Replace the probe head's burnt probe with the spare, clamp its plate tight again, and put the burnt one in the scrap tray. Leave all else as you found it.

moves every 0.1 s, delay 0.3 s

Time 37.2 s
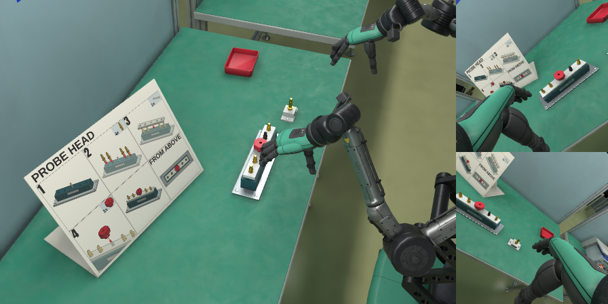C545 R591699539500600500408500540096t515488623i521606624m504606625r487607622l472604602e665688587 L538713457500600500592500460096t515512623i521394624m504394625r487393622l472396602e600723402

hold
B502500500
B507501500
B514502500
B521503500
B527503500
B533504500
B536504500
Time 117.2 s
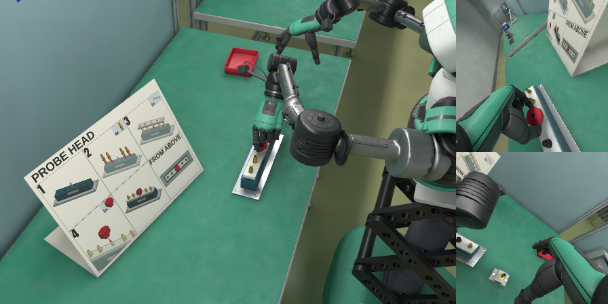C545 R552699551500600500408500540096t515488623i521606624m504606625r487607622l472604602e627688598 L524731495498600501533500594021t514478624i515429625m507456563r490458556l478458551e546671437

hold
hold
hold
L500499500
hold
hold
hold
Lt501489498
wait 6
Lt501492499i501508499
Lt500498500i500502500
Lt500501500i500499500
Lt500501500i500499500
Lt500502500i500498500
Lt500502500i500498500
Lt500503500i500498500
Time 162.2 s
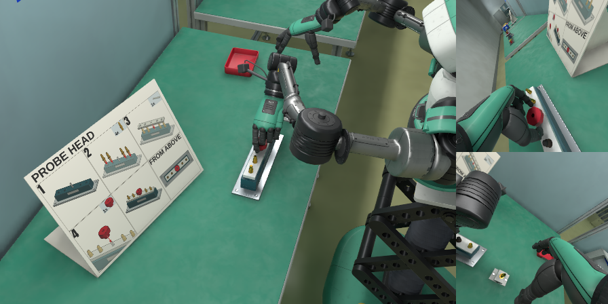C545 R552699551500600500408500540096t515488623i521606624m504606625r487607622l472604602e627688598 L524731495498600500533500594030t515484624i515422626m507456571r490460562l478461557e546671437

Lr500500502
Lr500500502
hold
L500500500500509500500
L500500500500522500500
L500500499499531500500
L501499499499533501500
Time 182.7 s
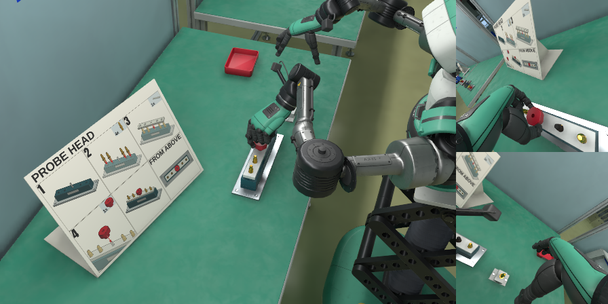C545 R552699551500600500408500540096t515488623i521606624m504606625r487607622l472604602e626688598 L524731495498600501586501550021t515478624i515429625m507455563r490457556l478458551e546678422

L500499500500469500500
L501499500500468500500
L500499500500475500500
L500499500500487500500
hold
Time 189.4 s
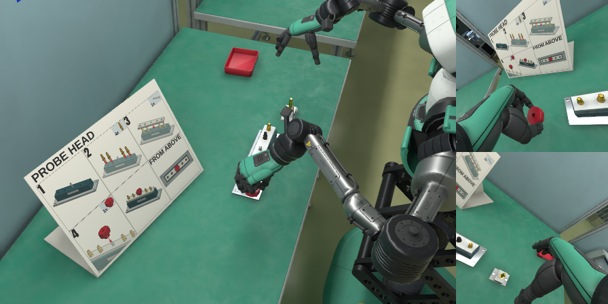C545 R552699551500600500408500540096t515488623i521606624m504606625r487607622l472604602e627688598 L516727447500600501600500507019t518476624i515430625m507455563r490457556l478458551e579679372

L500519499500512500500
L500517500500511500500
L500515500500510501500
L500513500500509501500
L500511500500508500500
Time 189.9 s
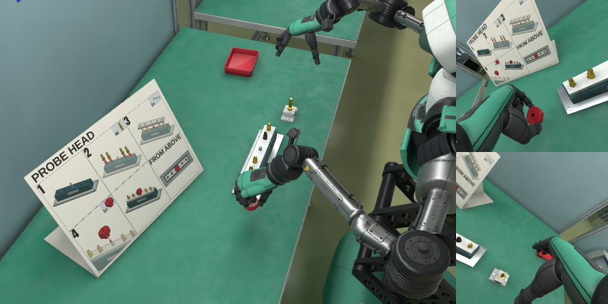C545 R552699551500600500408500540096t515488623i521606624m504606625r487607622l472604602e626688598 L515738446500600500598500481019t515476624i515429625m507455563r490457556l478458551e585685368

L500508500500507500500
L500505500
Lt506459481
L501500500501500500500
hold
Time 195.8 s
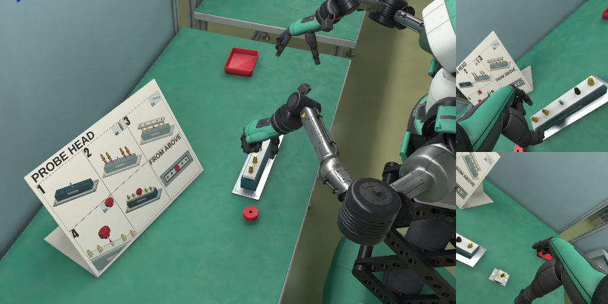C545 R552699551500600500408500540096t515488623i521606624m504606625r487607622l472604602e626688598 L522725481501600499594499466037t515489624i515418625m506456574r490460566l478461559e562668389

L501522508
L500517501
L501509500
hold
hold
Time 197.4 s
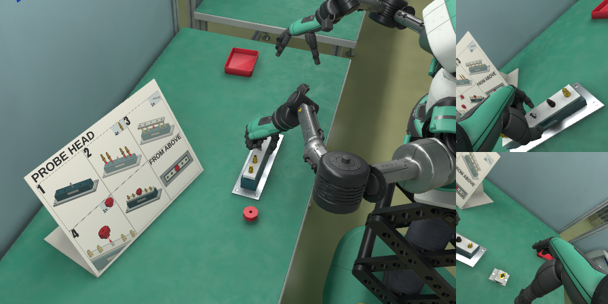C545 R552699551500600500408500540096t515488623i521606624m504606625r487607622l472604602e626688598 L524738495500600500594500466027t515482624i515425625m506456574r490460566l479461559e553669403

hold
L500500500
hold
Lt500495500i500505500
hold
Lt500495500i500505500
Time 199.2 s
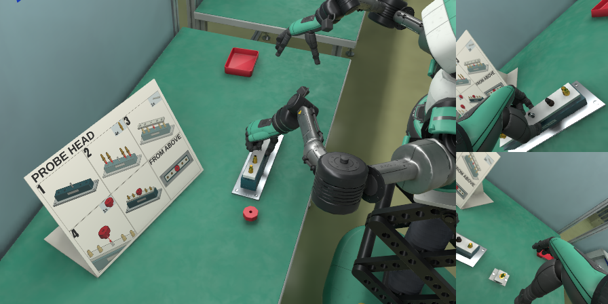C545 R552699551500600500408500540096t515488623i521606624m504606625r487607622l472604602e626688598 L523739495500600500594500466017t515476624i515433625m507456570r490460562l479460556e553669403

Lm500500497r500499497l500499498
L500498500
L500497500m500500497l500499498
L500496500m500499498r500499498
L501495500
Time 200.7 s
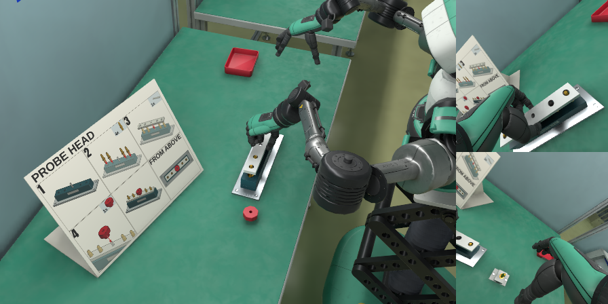C545 R552699551500600500408500540096t515488623i521606624m504606625r487607622l472604602e626688598 L524734495500600500594500466017t515475624i515432625m507455563r490457556l478458551e554668402

L500493500
L500493500e501496499
L500493500e502494498
L500494500
L501497500
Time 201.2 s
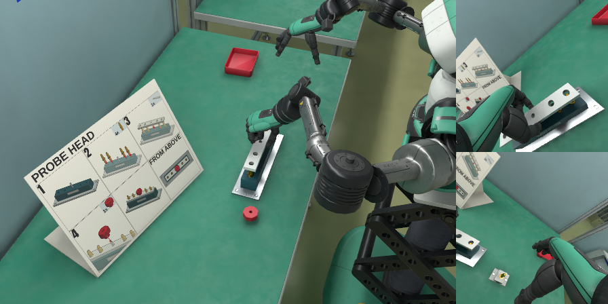C545 R552699551500600500408500540096t515488623i521606624m504606625r487607622l472604602e626688598 L523731495500600500594500466017t515475624i515432625m507455563r490457556l478458551e554667402

L500493501
L500495500
L501497499
hold
hold
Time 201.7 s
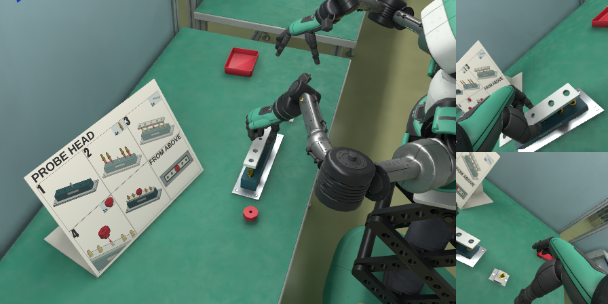C545 R552699551500600500408500540096t515488623i521606624m504606625r487607622l472604602e626688598 L523728495500600500594500466017t515475624i515432625m507455563r490457556l478458551e555665402

L500499500
hold
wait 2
Ri499500500m500496500
Ri497500500m500476497r500484501l500495502
Ri496500500m501450480r500456492l502471507
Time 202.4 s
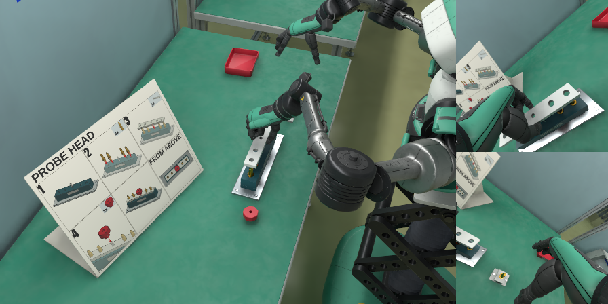C545 R552699551500600500408500540096t515488623i521606624m504606625r487607622l472604602e626688598 L524728495500600500594500466017t515475624i515432625m507455563r490457556l478458551e555665402

Ri496500500m502447456r502439465l506443491
Ri497500500m502468458r503455448l507443463
Rm501489476l504470455
Rl500494469
Rm500499495l500502489
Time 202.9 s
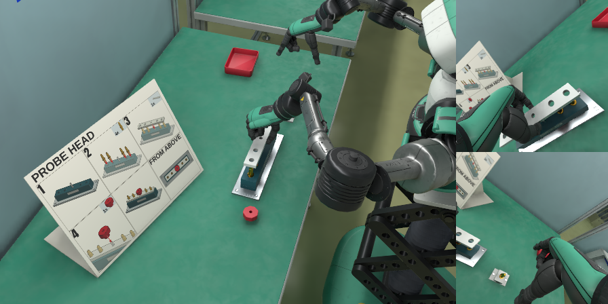C545 R552699551500600500408500540074t515488623i516605624m505548592r489548598l476555602e626688598 L524728495500600500594500466017t515475624i515432625m507455563r490457556l478458551e555665402

Rt500501501i500498501r500501496l501501496
R498501496500499500500t500507501i500493501l501500498 L498499496
R495503490500498500500t500512501i500488501 L496499491
R492506484500497500500t500514501i500487500 L493499486
R489507480500496500500i500489500 L492499482
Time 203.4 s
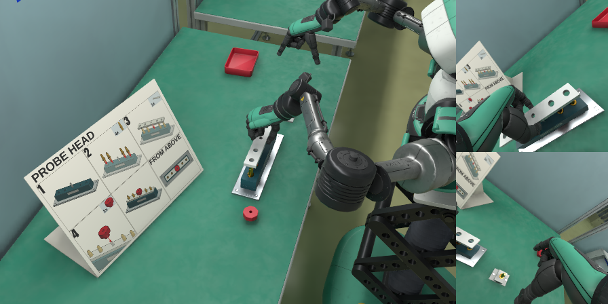C545 R552699551500600500408500540070t515488623i515603625m506543575r490540568l479539560e626688598 L524728495500600500594500466017t515475624i515432625m507455563r490457556l478458551e555665402

R487509477500496500500i500488500 L490499479
R485510474500495500500t500503498i500488500 L489499477
R484511472500495500500t500509500i500489500 L487499476e512505480
R484511470500494500500t500512500i500495500 L486499474e513506480
R484512468500494501500t500512500i500495500 L486498472e515506479
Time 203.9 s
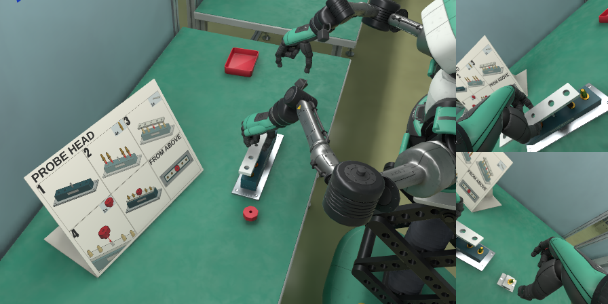C545 R546703541500600500406500533042t515505624i515580626m506543574r490540566l479539559e619689593 L519728486500600500594500466017t515475624i515432625m507455563r490457556l478458551e559668393

R483514466500493501500t500510500 L486500470e515509480
R482513466500493501500t500505499i500491498m500500499r500500499 L485499470
R482512467500493500500t500499500i500499500m500501500 L485498471
R483512468499494500500t500502500 L486498471
R483512469499494501500t501513498i501489498m500500499r500500499l500500499 L486498471
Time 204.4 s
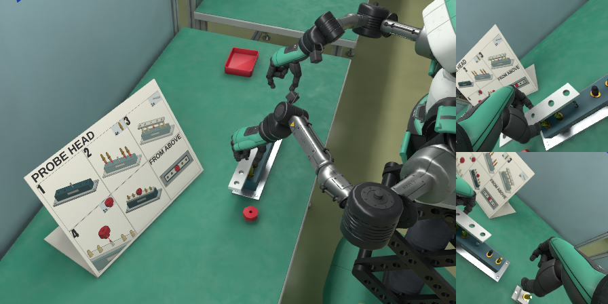C545 R538709526500600500403500524023t515520624i516572625m506543574r490540566l479539559e611690586 L512727473500600500594500466017t515475624i515432625m507455563r490457556l478458551e565671385

R485515472500494501500t500501500i499501500m500499500r500500501l500500501 L487498473
R487520476500494501500t499498500m500500501r500500501l500500501e490510483 L488498475
R491523483500495501500t499495501i499507501m500500501 L489498477
R495524490499496500500 L490499479
R498521495500496500500 L492498483
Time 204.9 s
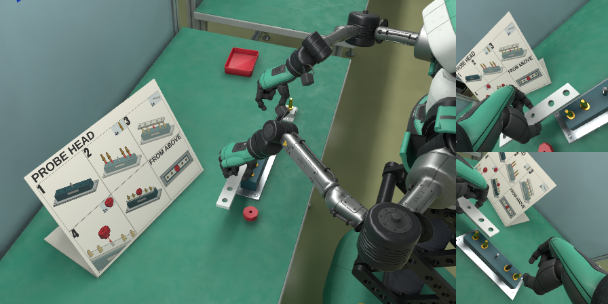C545 R530716511500600501401500513015t515525624i516567625m506543574r490540566l479539560e602691576 L505727459500600500594500466017t515475624i515432625m507455563r490457556l478458551e572676377

R500518497500497500500 L494498487
R500511499500498501500 L496499492
hold
R500500500
hold
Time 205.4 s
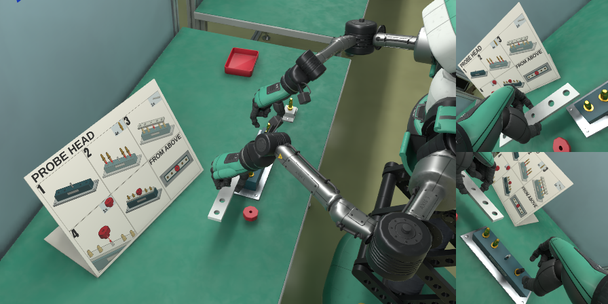C545 R528726507501600500400501506020t515522624i515571625m506544574r490540567l479539560e601696573 L501726450500600500594500466017t515475624i515432625m507455563r490457556l478458551e576678374

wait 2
R501502500t500502500i500499500
R501505500t500504499i500497499r500500499l500500499
R500509500t501516497i502485497m500500498r500500498l500500498 Lt500480495i504521493
R500510500t500501500i500499500m500501500r500500499l501500500
R500512500t501511498i501490498m500500499r500500499l500500499
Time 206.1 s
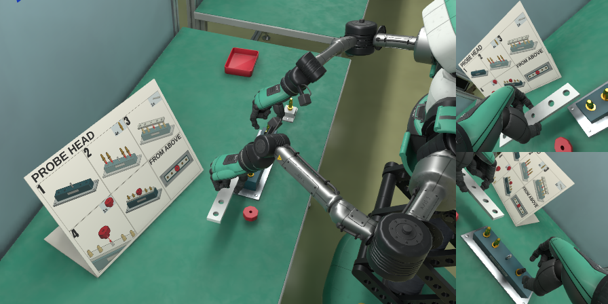C545 R528727507500600500400500506019t515523624i515571625m506543574r490540567l479539560e602697573 L501727450500600500594500466017t515475624i515432625m507455563r490457556l478458551e576679374

R501512500t500495502i499505502m500500501r500500501l500500501
R501512500i499504501 Lt503479494
R501511500
R500509500
R500507500t500499500 Lt504479494
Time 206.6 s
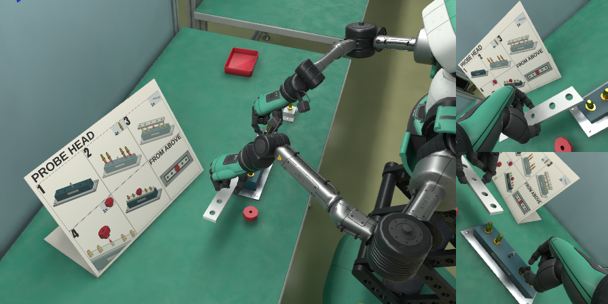C545 R528733507500600500400500506008t515531624i516564625m506544574r490540566l479539559e603699573 L501727450500600500594500466017t513476624i516433625m507455563r490457556l478458551e576679374

R500504500
hold
hold
hold
Rt500506500i500496500 Lt504479494
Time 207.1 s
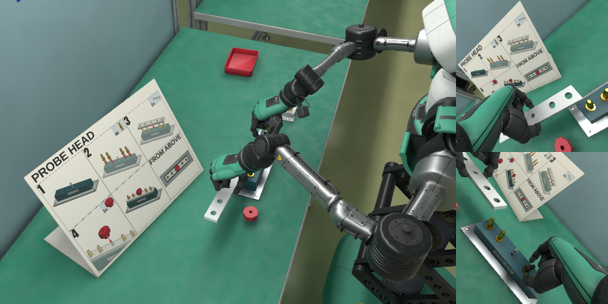C545 R528737506500600500400500506014t515527625i515567625m506544574r490540566l479539560e603701573 L501727450500600500594500466017t514476624i516433625m507455563r490457556l478458551e576679374

hold
Rt500506500i500496500
Rt500505500i500496500
Rt499505500i500496500
Rt500506499i501495500
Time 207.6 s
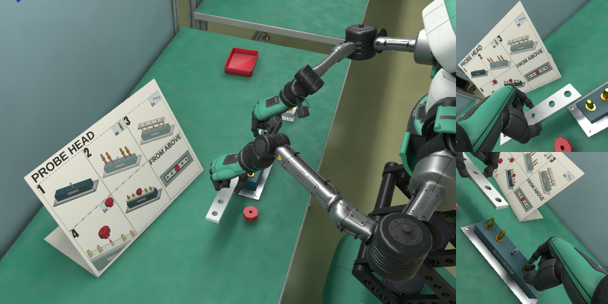C545 R528737506500600500400500506006t515532625i515563625m506544574r490540566l479539560e603701573 L501727450500600500594500466017t515476624i516433625m507455563r490457556l478458551e576679374

Rt500500499i501495500
Rt500504499i500497499
Rt501511497i501491497m500500498r500500498l500500498
Rt502518494i502487495m500500497r500500497l501500497
Rt502519493i503485494m500500497r500500497
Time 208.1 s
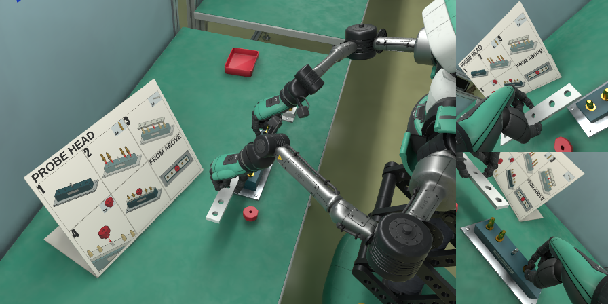C545 R528737506500600500400500506002t515535625i516559626m506544574r490540566l479539560e603701573 L501727450500600500594500466017t515476624i516433625m507455563r490457556l478458551e576679374

Ri503484493m500500497r500500497l501501497
Rm500500497r500500497 L500499500
Ri502484494m500500497r500500497l500500498
Rm500500497r500500497l500500498
hold
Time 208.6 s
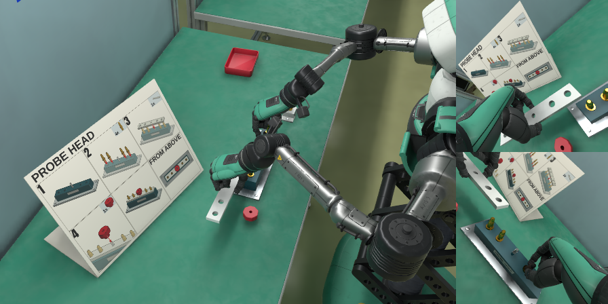C545 R528737506500600500400500506000t515537624i516558625m506544570r490540562l479540556e603701573 L501727450500600500594500466017t515476624i516433625m507455563r490457556l478458551e576679374

Rm500500497r500501497l500501498
R500499500
R500498500m500500497l500501498
R500496500r499501499
R500494500
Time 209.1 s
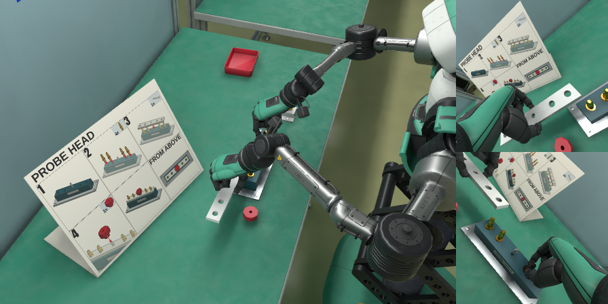C545 R528737506500600500400500506000t515537624i516558625m507544565r491541557l479540552e603701573 L501726450500600500594500466017t515476624i516433625m507455563r490457556l478458551e576679374

R500493500 Lt504479494
R501494500m500501499r500502499l500501500
R501494500
R500493501
R500492500
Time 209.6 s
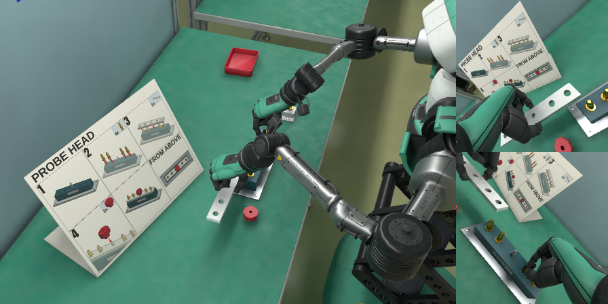C545 R528735506500600500400500506000t515537624i516559625m507545563r490542556l478541551e603700573 L501726450500600500594500466017t517476624i516433625m507455563r490457556l478458551e576679374

R500493500
R500493500e499501498 Lt500479494i502520494
R500493500
R501494500
R501493500
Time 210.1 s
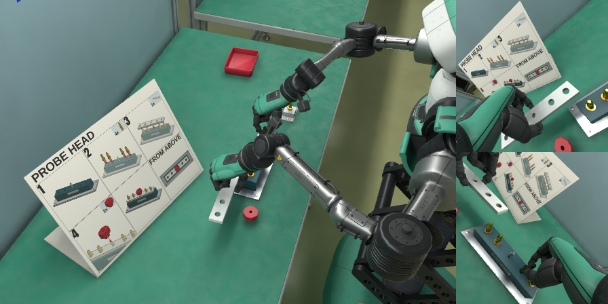C545 R528732507500600500400500506000t515537624i516559625m507545563r490543556l478542551e603699573 L501726450500600500594500466017t518476624i516433625m507455563r490457556l478458551e576679374

R500493500
R500493500
R500493500
R500493500
R500493500
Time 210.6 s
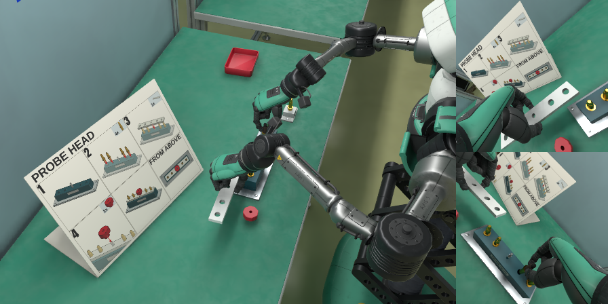C545 R527728507500600500400500506000t515537624i516559625m507545563r490543556l478542551e602698573 L501726450500600500594500466017t517476624i515433625m507455563r490457556l478458551e576679374

R501494500
R501494500
R501495500
R500496500
hold
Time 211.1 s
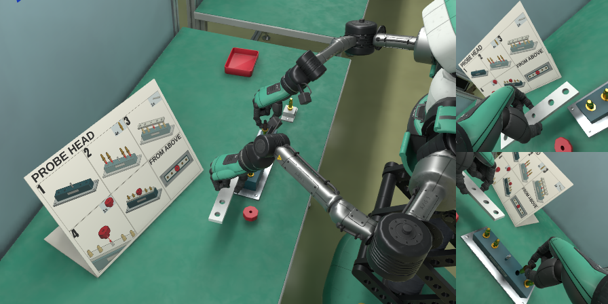C545 R528725506500600500400500506000t515537624i516559625m507545563r490543556l478542551e602697573 L501727450500600500594500466017t517476624i515433625m507455563r490457556l478458551e576679374

R500498500
Lt500479494i503520493
hold
hold
R500496500
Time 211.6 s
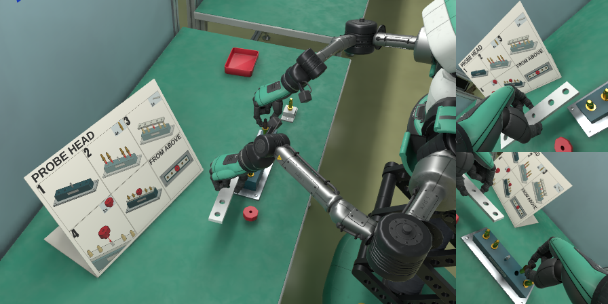C545 R527724506500600500400500506000t515537624i516559625m507545563r490543556l478542551e601696573 L500727450500600500594500466017t517476624i515433625m507455563r490457556l478458551e576679374

R500490501
R500484501
R501483500
R501487499
R501493500
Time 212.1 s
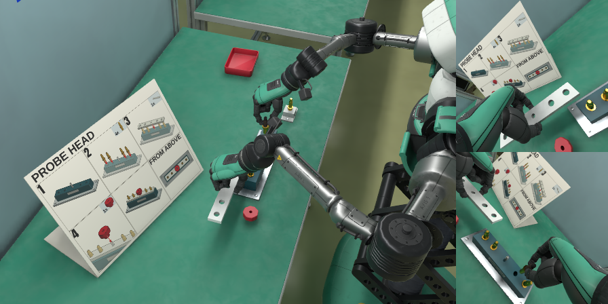C545 R527722507500600500400500506000t515537624i516559625m507545563r490543556l478542551e601695573 L500727450500600500594500466017t516476624i515433625m507455563r490457556l478458551e576679374

hold
hold
R500499501t503517494
R499498507501501499500
R498497515502501499500
R498496523504501499500
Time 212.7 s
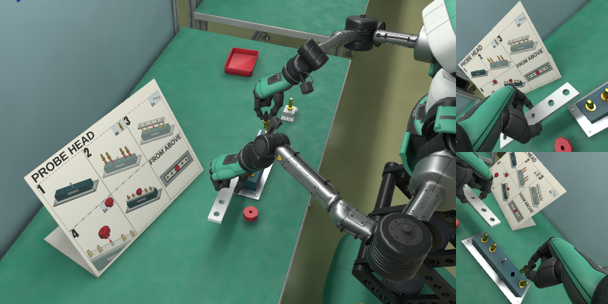C545 R528718507500600500400500506000t515537624i516559625m507545563r490543556l478542551e601693572 L500727450500600500594500466017t516476624i515433625m507455563r490457556l478458551e576679374

R497496527505501500500 Lt500479494
R497496531506502499500
R496497535506502499500
R495498539507502499500e508499511
R494500541508502499500e509498512
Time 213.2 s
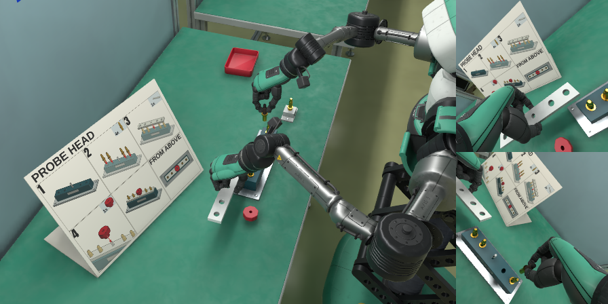C545 R526716516501600506400500508000t515537624i516558625m507545563r490543556l478542551e603690577 L501726450500600500594500466017t515476624i515433625m507455563r490457556l478458551e576679374

R494501544509502498500e509497512
R494502546509502498500
R494502548509502499500
R494503551509502499500
R494502552510503499500
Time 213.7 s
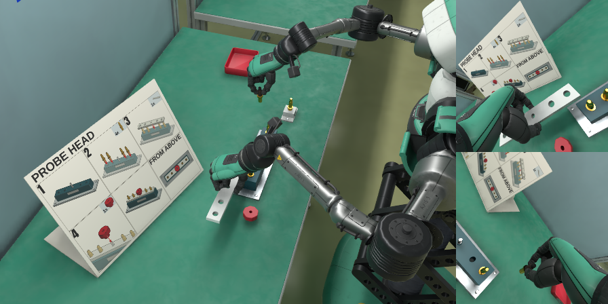C545 R524716535504598517401502511000t515537624i516558625m507545563r490543556l478542551e607689582 L501727450500600500594500466017t514476624i515433625m507455563r490457556l478458551e576679374

R493501553510503499500
R493501553510502499500
R493503554510502498500
R493503554510503498500
R493503554510503499500
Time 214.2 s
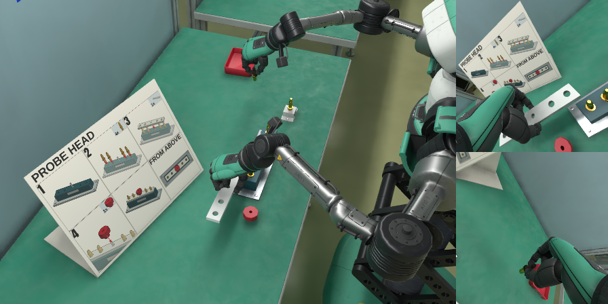C545 R521717561507594532401502515000t515537624i516558625m507545563r490543556l478542551e612687587 L501726450500600500594500466017t514476624i515433625m507455563r490457556l478458551e576679374

R493502553510502499500
R494502552510502499500
R494502550509502499500
R495504548509502499500e501494501
R495509543509502499500e499494499
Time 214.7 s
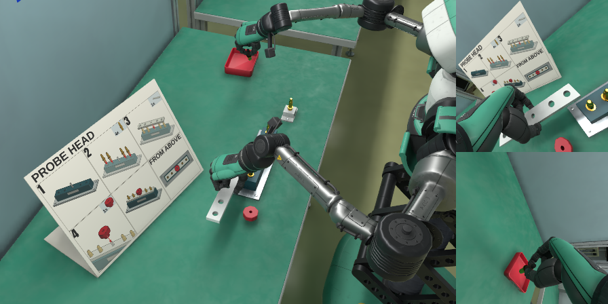C545 R518719588512587547402502520000t515537624i516558625m507545563r490543556l478542551e615685590 L500726450500600500594500466017t514476624i515433625m507455563r490457556l478458551e576679374

R495516538509502499500e499495498
R496526525508502499500e496500496
R498532514507502499500e495502495
R499533504506501500500e495506495
R499531500505501500500e494509494
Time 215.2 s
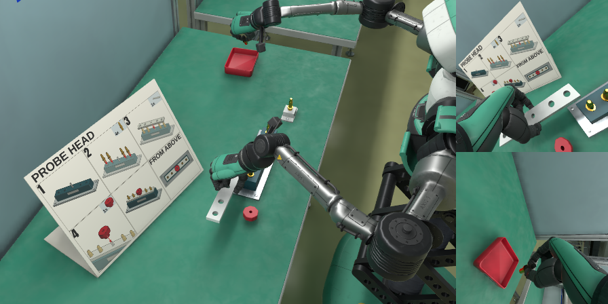C545 R515724614517578560403502524000t515537624i516558625m507545563r490543556l478542551e614683590 L501727450500600500594500466017t514476624i515433625m507455563r490457556l478458551e576679374

R500527499504501500500e494507494
R500522499504501499500e495502494
R500512499t502516494i503483493e496499496
R501504499501500500500
hold
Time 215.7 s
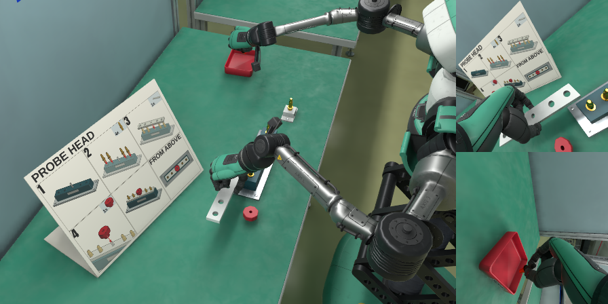C545 R514738616519572566404501527000t516537624i516558625m507545563r490543556l478542551e612686587 L501727450500600500594500466017t514476624i515433625m507455563r490457556l478458551e576678374

R501499500
hold
hold
R500500500
R500501500
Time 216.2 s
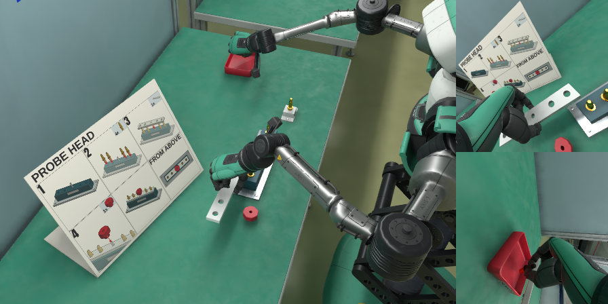C545 R515741616519571568404500527000t515537624i516558625m507545563r490543556l478542551e611686587 L501726450500600500594500466017t514476624i515433625m507455563r490457556l478458551e576679374

R500502500
R500503499
R501504499
R501505500
R501504500
R500504500
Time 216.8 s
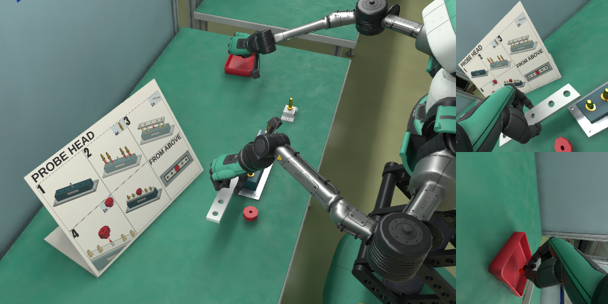C545 R514742616519571568404500527000t515537624i516558625m507545563r490543556l478542551e611686586 L501726450500600500594500466017t514476624i515433625m507455563r490457556l478458551e576679374

R500503499
R500503500
R500502500 Lt503479494
hold
hold
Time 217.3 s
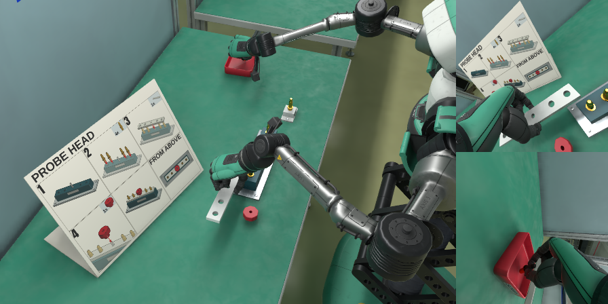C545 R514744616519571568404500527000t515537624i516558625m507545563r490543556l478542551e610687586 L501726450500600500594500466017t514476624i515433625m507455563r490457556l478458551e576679374

hold
Rt501509497i502491497
Rt501500500i500499500
Rt500499500i500501500
R501500500t500499500i499502500
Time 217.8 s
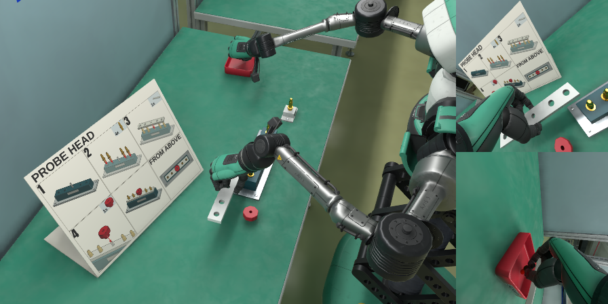C545 R514745616519571568404500527000t515537624i516558625m507545563r490543556l478542551e610687586 L501726450500600500594500466017t516476624i515433625m507455563r490457556l478458551e576679374

Rt500499500i500502500
Rt500498500i500502500
Rt500491500i500508500m500498503r500498504l501498502
Rt499488500i499510500m500499503r500499503l500499503
Rm500499507r500498506l500498505
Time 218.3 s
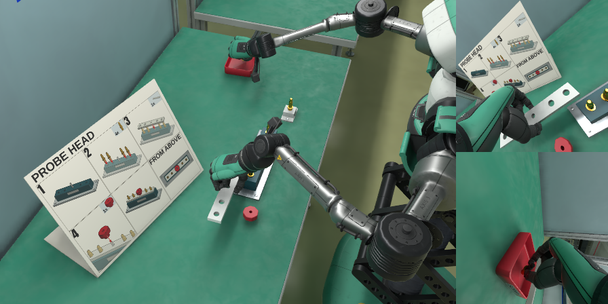C545 R515745616519571568404500527004t515534625i516561625m507545563r490543556l478542551e610687586 L500727450500600500594500466017t516476624i515433625m507455563r490457556l478458551e576679374

Rt500495500m500499507r500499505l500499504
Rm500500506r500500504 Lt501479494
Rm500500504r500500502l501500502
Rr500500502
Rl500500502
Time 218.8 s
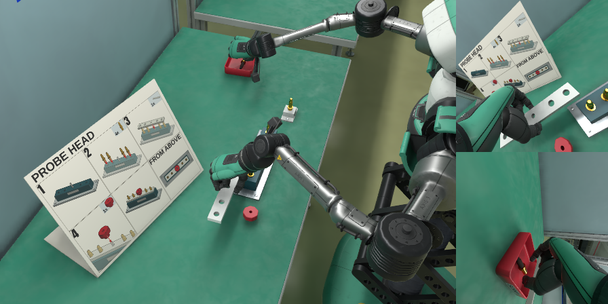C545 R515745616519571568404500527019t515523625i515571625m507543570r490541562l478540556e610687586 L501726450500600500594500466017t516476624i515433625m507455563r490457556l478458551e576679374

Rr500500502
Rr500499501
hold
R500498500t500502500i500498500
R500491500498499500500t500506499i500495499l501500500
R501483499496499501500t500502500i500498500
R501474499494499501500
R502470497493499501500
